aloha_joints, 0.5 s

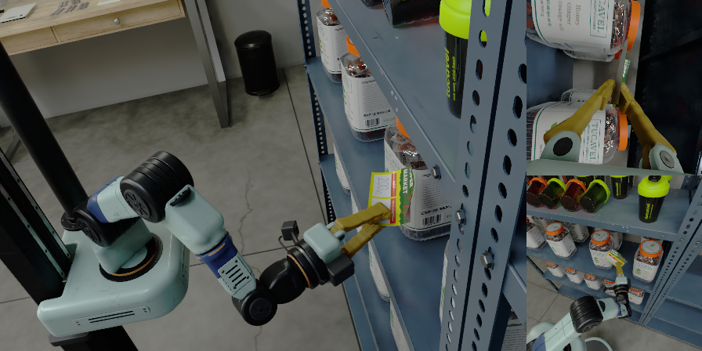R joints 41 47 106 114 84 -58, 486 -101 1065, 90 42 8, -2 -15 99, 0. Torso joints 728. Camera 359 -594 1574, -4 78 -62, 98 -9 -18
[0.719, 0.828, 1.855, 1.982, 1.466, -1.019, 0.00, 0.728]

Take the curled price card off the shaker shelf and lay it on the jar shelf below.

[0.656, 0.788, 1.909, 2.034, 1.131, -0.799, 0.00, 0.728]
